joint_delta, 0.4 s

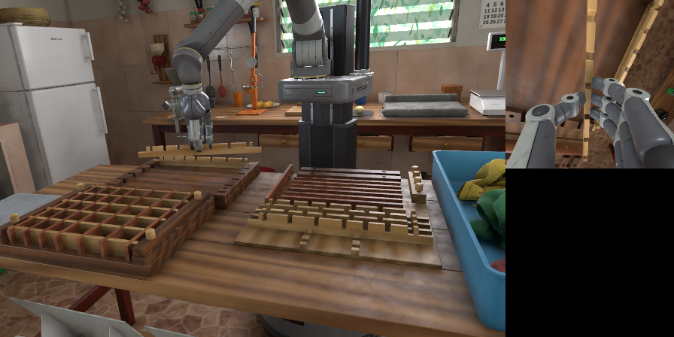R joints -21 47 -52 113 23 54 81, 487 -201 140, -14 -11 -98, -82 -54 18, 4, tips 0 -18 175, 30 9 178, 0 10 178, -30 10 178. Torso joints 829. Base. Camera 1355 626 418, -78 -55 -30, -56 82 -6

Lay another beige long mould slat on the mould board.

R580575495460547532562496t500522490i500489495m500488495r500487495 B500500500
